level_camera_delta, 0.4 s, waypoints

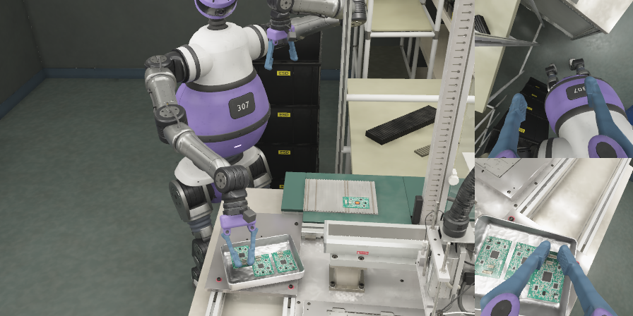R -40 923 945, 11 81 -58, -98 -1 -19, 14. L 109 686 1654, 0 100 0, -81 0 -59, 100. Camera 967, -3 54 84, 100 6 0

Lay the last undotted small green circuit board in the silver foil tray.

R499513498500500500495
